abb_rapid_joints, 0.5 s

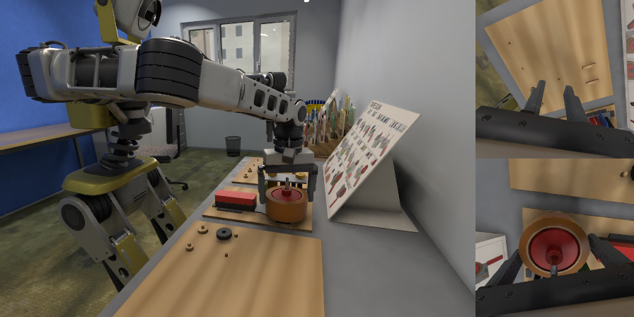R joints 89 13 -106 76 -87 74 -47, 488 -31 50, 0 0 -100, -94 -35 0, 110. L joints 84 65 -86 112 -93 90 -76, 404 291 121, 0 1 -100, 85 -53 0, 33. Torso joints 381. Base. Camera 542 -583 323, -29 91 -30, 95 30 -2
T_ROB_R: MoveAbsJ [89.3,12.5,-106.1,76.0,-86.8,74.2,-47.3], vmax, fine, tool0;
T_ROB_R: g_MoveTo 110.0;
T_ROB_L: MoveAbsJ [83.8,65.4,-85.8,111.9,-93.1,89.9,-75.9], vmax, fine, tool0;
T_ROB_L: g_MoveTo 33.2;
Set_torso [380.9];
Set_base [0.0,0.0,0.0];

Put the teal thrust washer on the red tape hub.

T_ROB_R: MoveAbsJ [91.3,13.1,-105.0,77.1,-85.5,76.1,-47.2], vmax, fine, tool0;
Set_base [0.1,0.0,0.0];
